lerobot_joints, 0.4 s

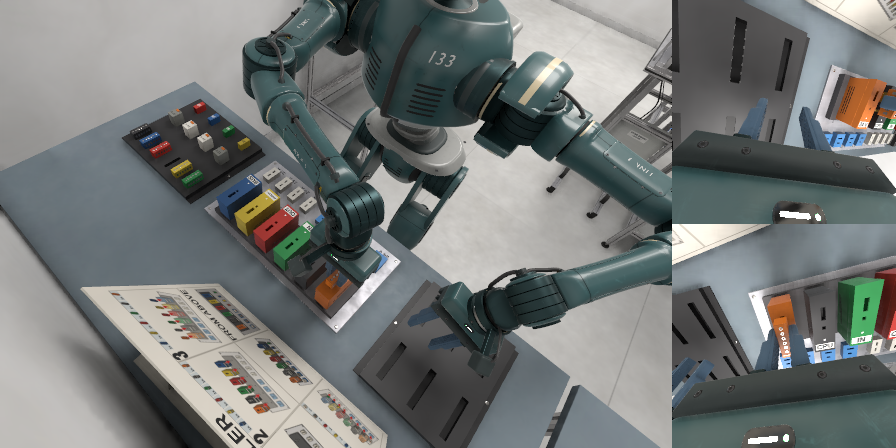R joints 93 -15 -93 59 95 -88 73, 451 149 93, 0 0 -100, 0 -100 0, 15. L joints 87 86 -95 118 -84 60 -149, 408 330 63, 26 -33 -91, 0 -94 34, 46. Torso joints 382. Base. Camera 689 272 668, -46 -29 -84, -66 74 11
{"right_j1.pos": 93.3, "right_j2.pos": -14.5, "right_j3.pos": -93.2, "right_j4.pos": 58.7, "right_j5.pos": 95.0, "right_j6.pos": -88.2, "right_j7.pos": 72.9, "right_grip.pos": 14, "left_j1.pos": 87.3, "left_j2.pos": 86.3, "left_j3.pos": -95.1, "left_j4.pos": 117.7, "left_j5.pos": -84.3, "left_j6.pos": 60.1, "left_j7.pos": -148.9, "left_grip.pos": 42, "t1.pos": 382.4, "forward.pos": 0.0, "left.pos": 0.0, "turn_left.pos": 0.0}

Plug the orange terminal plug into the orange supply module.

{"right_j1.pos": 92.8, "right_j2.pos": -14.0, "right_j3.pos": -93.5, "right_j4.pos": 59.6, "right_j5.pos": 94.6, "right_j6.pos": -87.7, "right_j7.pos": 73.4, "right_grip.pos": 0, "left_j1.pos": 87.3, "left_j2.pos": 86.3, "left_j3.pos": -95.1, "left_j4.pos": 117.7, "left_j5.pos": -84.3, "left_j6.pos": 60.1, "left_j7.pos": -148.9, "left_grip.pos": 42, "t1.pos": 382.4, "forward.pos": -0.1, "left.pos": 0.0, "turn_left.pos": 0.0}
